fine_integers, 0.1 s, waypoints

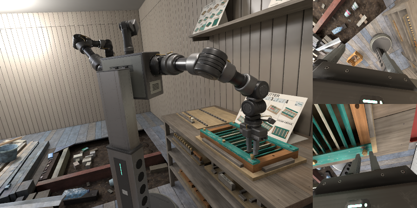R -1 -706 117, 0 0 -100, -63 -78 0, 26. L 335 493 467, 0 0 -100, 0 -100 0, 110. Base. Camera -832 -779 560, 80 56 -24, 55 -83 -11
-57,-70553,11659,-29583,10490,-19,2557,33499,49262,46738,-31401,28,11,11000,0,0,0

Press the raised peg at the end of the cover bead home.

-30,-70570,11648,-29517,10692,-28,0,33501,49264,46735,-31402,110,24,11000,-6,0,-3
